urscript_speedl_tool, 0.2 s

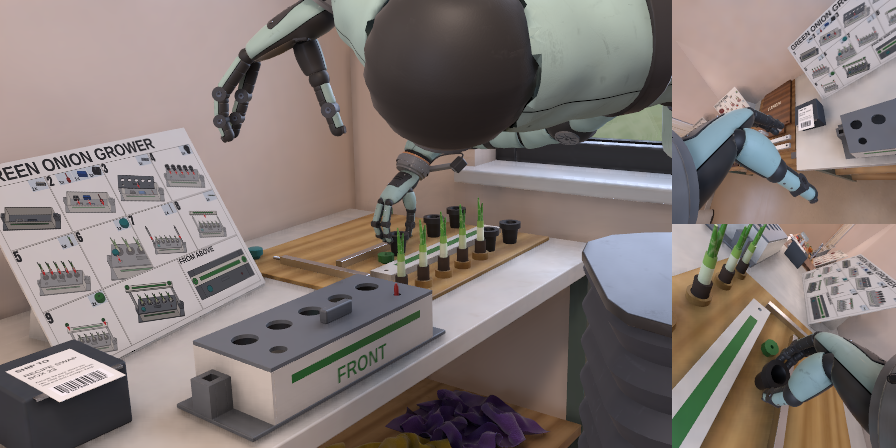R 95 374 1379, 0 100 1, -81 0 -59, 37, tips 12 13 105, 20 63 106, 5 62 105. L -52 86 710, 0 100 0, 99 0 -16, 81, tips 13 10 103, 18 -89 104, 3 -90 105. Base. Camera 421, -1 25 97, 100 5 0

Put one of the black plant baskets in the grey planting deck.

speedl(in_tool([0.000, 0.001, -0.005, 0.00, 0.00, 0.00]), a=5) # right
rq_move(187) # right
set_thumb([0.000, -0.019, 0.000]) # right
set_index([0.001, 0.016, 0.000]) # right
set_middle([0.000, -0.015, 0.000]) # right
speedl(in_tool([0.000, 0.000, 0.000, 0.00, 0.00, 0.00]), a=5) # left
rq_move(0) # left
set_thumb([0.000, 0.000, 0.000]) # left
set_index([0.000, 0.000, 0.000]) # left
set_middle([0.000, 0.000, 0.000]) # left
set_base([0.000, 0.000, 0.00])
